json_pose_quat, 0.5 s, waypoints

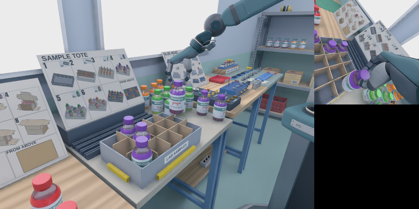R 483 -328 216, 0 0 -100, 78 -63 0, 28, tips 15 24 124, 21 68 125, 4 67 125. Base. Camera 888 293 412, -42 -83 -37, -90 44 3
{"arm": {"position": [0.483, -0.328, 0.216], "rotation": [0.000, -0.903, -0.429, 0.002], "gripper": 0.028, "thumb": [0.015, 0.024, 0.124], "index": [0.021, 0.068, 0.125], "middle": [0.004, 0.067, 0.125]}, "base": [0.000, 0.000, 0.000]}

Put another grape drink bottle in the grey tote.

{"arm": {"position": [0.545, -0.292, 0.207], "rotation": [-0.001, -0.877, -0.480, -0.001], "gripper": 0.013, "thumb": [0.017, 0.044, 0.119], "index": [0.020, 0.054, 0.121], "middle": [0.004, 0.059, 0.122]}}
